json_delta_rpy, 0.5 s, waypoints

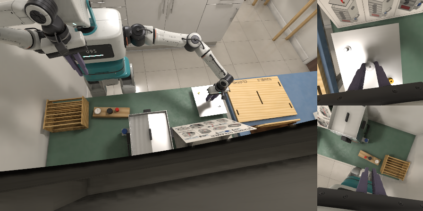R 302 -19 501, 8 4 -100, 15 -99 -3, 12. L 330 725 61, 0 0 -100, -1 -100 0, 31. Base. Camera 723 187 1056, -37 14 -92, 18 98 8

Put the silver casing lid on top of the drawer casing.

{"right": {"position": {"x": 0.0, "y": -0.3, "z": 0.0}}, "left": {"position": {"x": 23.4, "y": -119.4, "z": 147.8}, "rotation": {"roll": 0.1, "pitch": 0.0, "yaw": 0.0}, "grip": 0.00}, "base": {"forward": -0.1, "left": 0.0, "turn_left": 0.0}}
